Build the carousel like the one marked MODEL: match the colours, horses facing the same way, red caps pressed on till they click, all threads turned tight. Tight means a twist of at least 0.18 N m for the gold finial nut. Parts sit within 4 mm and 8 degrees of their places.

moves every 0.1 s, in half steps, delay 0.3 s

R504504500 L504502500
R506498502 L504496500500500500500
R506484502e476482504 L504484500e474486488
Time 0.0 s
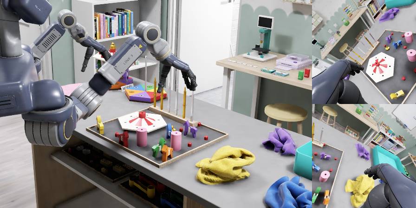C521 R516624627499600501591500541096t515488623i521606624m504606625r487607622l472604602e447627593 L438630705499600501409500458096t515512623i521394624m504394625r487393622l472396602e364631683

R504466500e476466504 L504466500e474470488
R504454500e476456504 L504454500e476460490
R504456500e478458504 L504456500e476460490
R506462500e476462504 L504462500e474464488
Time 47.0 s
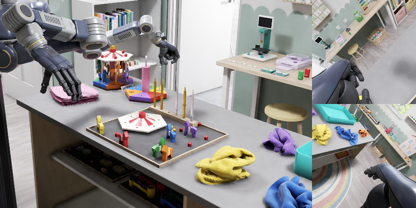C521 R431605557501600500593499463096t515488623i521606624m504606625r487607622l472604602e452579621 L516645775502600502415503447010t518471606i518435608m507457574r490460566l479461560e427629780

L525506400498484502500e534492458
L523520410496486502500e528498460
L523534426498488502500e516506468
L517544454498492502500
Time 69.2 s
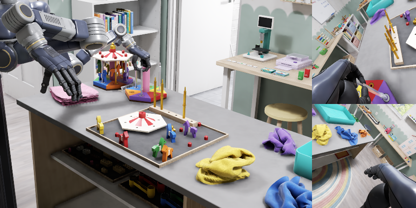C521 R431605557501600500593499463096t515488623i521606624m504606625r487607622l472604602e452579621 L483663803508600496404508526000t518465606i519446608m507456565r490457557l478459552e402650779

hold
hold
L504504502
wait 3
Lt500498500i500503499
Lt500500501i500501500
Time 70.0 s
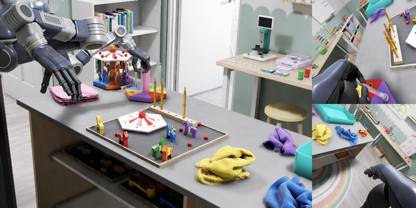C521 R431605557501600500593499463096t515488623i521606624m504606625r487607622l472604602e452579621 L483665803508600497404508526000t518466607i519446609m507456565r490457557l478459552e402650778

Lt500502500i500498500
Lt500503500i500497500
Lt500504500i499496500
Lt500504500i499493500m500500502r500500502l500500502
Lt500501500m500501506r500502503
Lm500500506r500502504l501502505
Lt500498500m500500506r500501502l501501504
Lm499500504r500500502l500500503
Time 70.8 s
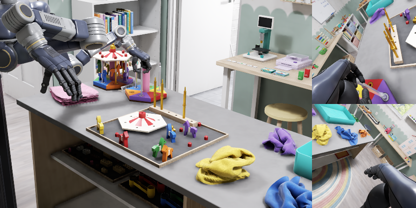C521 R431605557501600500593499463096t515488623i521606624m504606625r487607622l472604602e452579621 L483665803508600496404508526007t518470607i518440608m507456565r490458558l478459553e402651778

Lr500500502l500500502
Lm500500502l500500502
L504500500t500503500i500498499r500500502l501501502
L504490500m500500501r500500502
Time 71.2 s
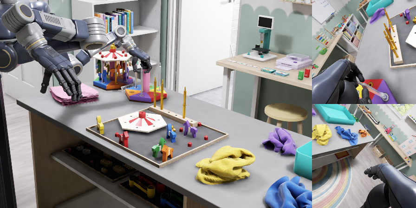C521 R431605557501600500593499463096t515488623i521606624m504606625r487607622l472604602e452579621 L483665803508600496404508526006t518468607i518437608m506456573r490459562l478460557e402651778

L504480500r500500502
L504478500t500501500r500500502
L504480500e480498512
L504488500
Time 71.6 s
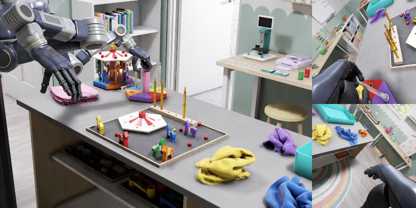C521 R431605557501600500593499463096t515488623i521606624m504606625r487607622l472604602e452579621 L483663803508600497404508526009t518470607i518436608m506457574r490459564l479461559e402650778

hold
hold
Li500500501
Lt500503504i499496506m500500504
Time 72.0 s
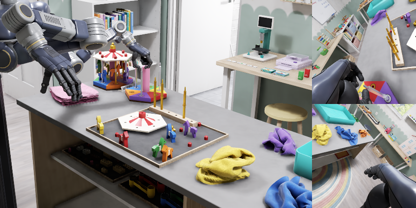C521 R431605557501600500593499463096t515488623i521606624m504606625r487607622l472604602e452579621 L483659803508600497404508526010t518471607i518435607m506457574r490459566l479461559e402648781

Lt500513513i498484515m499498520
Lt502529518i503469517m498478542
Lt499535513i505467510m498444546
Lt499528504i506479502m500445530
Lt497515498i505489498m502458509
Lt498506498m502482500
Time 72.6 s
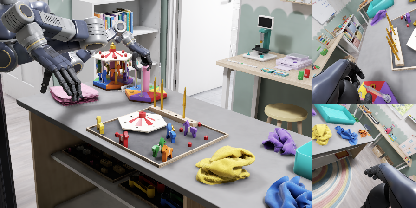C521 R431605557501600500593499463096t515488623i521606624m504606625r487607622l472604602e452579621 L483659803508600497404508526032t518483619i516418623m505455595r490459566l479461559e402648781

hold
hold
L510498478498496500500t499489501i500509501m500506499
L519492452496492502500t499483501i500512501m500511499
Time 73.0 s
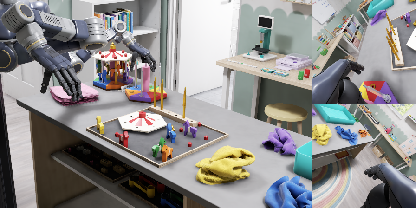C521 R431605557501600500593499463096t515488623i521606624m504606625r487607622l472604602e452579621 L483659803508600496404508526096t516511623i523395624m506397625r490459566l479461559e402648781

L525488428496488504500t500484501i500514501m500511500
L529484412494484504500t500487500i500512500m500513500
L529484402492482504500t500486500i500512500m500513500
L531482400492482504500t500485500i500511500m500512500
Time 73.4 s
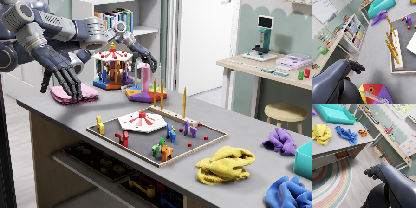C521 R431605557501600500593499463096t515488623i521606624m504606625r487607622l472604602e452579621 L484658798507600495403508523087t515503624i524402625m506400625r490459566l479461559e403650779

L531484398492482502500t500486500i500512500m500512500
L533484398490482502500t500490500i500512500m500512500e510510480
L533488396490482502500t500493500i500512500m500512500e514506482
L531492396490482502500t500499500i500506500m500506500
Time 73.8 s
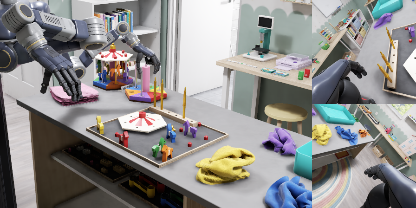C521 R431605557501600500593499463096t515488623i521606624m504606625r487607622l472604602e452579621 L490654777505599491401506510054t515486624i524417625m506416625r490459566l479461559e407653773

L531506398490482502500t500498500i500504500m500505500
L533520398490480502500t500499500m500501500
L531528398490482502500t500494499i499504499m500503499r500500498l500499498
L531530400492482500500t500499500i500502500m500501500r500501500l500499500
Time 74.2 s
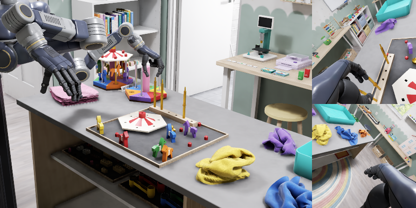C521 R431605557501600500593499463096t515488623i521606624m504606625r487607622l472604602e452579621 L496650753506599485400505495031t515476624i524431626m506429625r490459566l479461559e414653768

L531532400492482500500t500496499i500503499m500503499r500500499l500500499e508512464
L531532398490482500500t500502501i500499501m501501501r500500501l500500501e512508466
L533530400490480500500i500498500r500500501e514506462
L531530400492480500500e516504456
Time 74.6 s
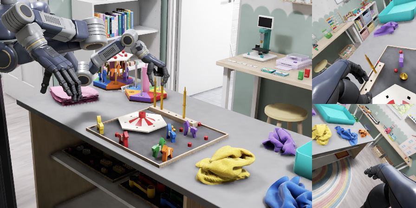C521 R431605556501600500593499463096t515488623i521606624m504606625r487607622l472604602e452579621 L503655731507598480402503481025t515473624i523434625m506432625r490459565l478460558e420655759

L531530398492482498500e517502454
L531534400490482498500e517502454
L527544410492484498500e508504458
L523552426494488498500
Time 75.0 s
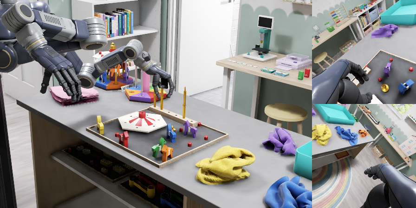C521 R431605556501600500593499463096t515488623i521606624m504606625r487607622l472604602e452579621 L509661708511596475406501466027t515474625i524432625m507432626r490460566l478461559e426654749

L517554454496492498500
L510552480498496500500
L506532494
L504514498
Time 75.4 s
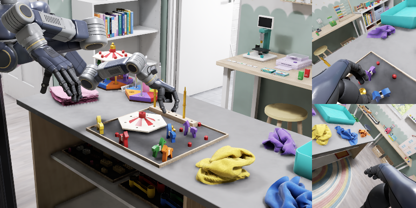C521 R431605556501600500593499463096t515488623i521606624m504606625r487607622l472604602e452579621 L514670688515594471411501455027t515475625i524432625m507432626r490460566l478460559e431653739

hold
hold
hold
hold
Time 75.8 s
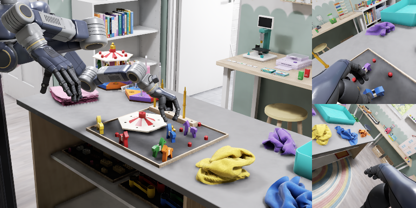C521 R431605556501600500593499463096t515488623i521606624m504606625r487607622l472604602e452579621 L515677685516594470412500453027t515475625i524432625m507432626r490460566l478460559e430654737

hold
hold
L506506500
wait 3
L504522498
L502540498498502500500
L502550498
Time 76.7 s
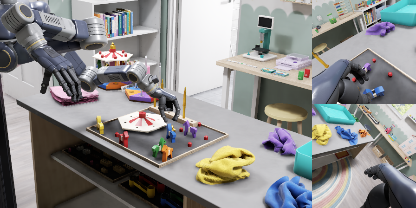C521 R431605556501600500593499463096t515488623i521606624m504606625r487607622l472604602e452579621 L515677685516594470411500454027t515475625i524432625m507432626r490460566l478460559e430654737

L504554498500502500500t500494500i500504500m500505500
L506548498t500493500m500506500
L506536500i500504500
L504522500t500494499i500505500m500506499
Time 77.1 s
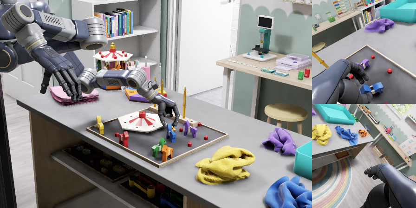C521 R431605556501600500593499463096t515488623i521606624m504606625r487607622l472604602e452579621 L515685685516594469411500454027t515474625i524432625m507433626r490460566l478460559e428656737

Lt500494499m500506499
Lt500499500i500505500m500501500
Li500501500m499501500
Lt500492498i499503499m499504498r500500499e488508514
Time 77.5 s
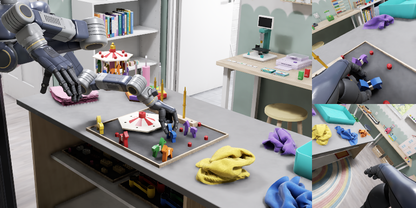C521 R431605556501600500593499463096t515488623i521606624m504606625r487607622l472604602e452579621 L515690685516594469411500455014t515468625i524438625m507439625r490460566l478460559e426658736

Lt501485495i499505498m499507497r500500497l501500498e496500526
Lt502481493i499507497m500509496e504492536
Lr500500497l501499497e508486540
L504504498i499509497m499510496r500500497e510482542
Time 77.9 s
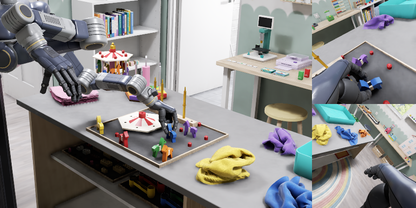C521 R431606556501600500593499463096t515488623i521606624m504606625r487607622l472604602e452579621 L515690685516594469411500455013t515467625i523439625m506440625r490460566l478460559e427657737

Ll501500498e512478542
L504506498r500500497l500500498e514474542
Le516468540
Lt501483494m500509496r500499497l500500498e518464540
